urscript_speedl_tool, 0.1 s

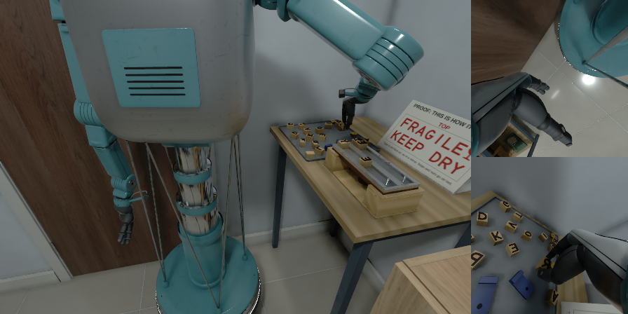R 404 383 848, 0 100 0, 11 0 99, 12, tips 15 27 124, 15 64 125, 7 44 64. L -434 726 611, -4 57 -82, 25 -79 -56, 96, tips 15 12 123, 21 -106 124, 4 -106 125. Base. Camera 1268, -1 52 85, 100 3 0

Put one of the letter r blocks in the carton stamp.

speedl(in_tool([0.024, -0.104, -0.067, -0.01, 0.00, 0.62]), a=5) # right
rq_move(255) # right
set_thumb([0.000, 0.000, 0.000]) # right
set_index([0.000, 0.000, 0.000]) # right
set_middle([0.000, 0.000, 0.000]) # right
speedl(in_tool([0.000, 0.000, 0.000, 0.00, 0.00, 0.00]), a=5) # left
rq_move(0) # left
set_thumb([0.000, 0.000, 0.000]) # left
set_index([0.000, 0.000, 0.000]) # left
set_middle([0.000, 0.000, 0.000]) # left
set_base([0.000, 0.000, 0.00])
